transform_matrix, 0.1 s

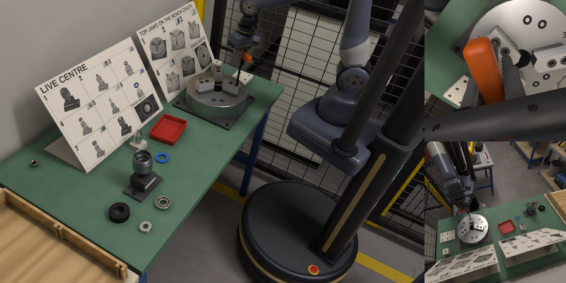R 407 191 221, 0 -1 -100, 20 98 -1, 20. Base. Camera -291 1123 863, 47 -57 -67, -70 -71 11
matrix: -0.979 0.204 0.003 0.407 0.204 0.979 -0.007 0.191 -0.005 -0.006 -1.000 0.221; gripper: 0.020
base: 0.000 0.000 0.000

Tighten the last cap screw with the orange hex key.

matrix: -0.978 0.210 0.005 0.407 0.210 0.978 -0.003 0.191 -0.006 -0.002 -1.000 0.220; gripper: 0.000
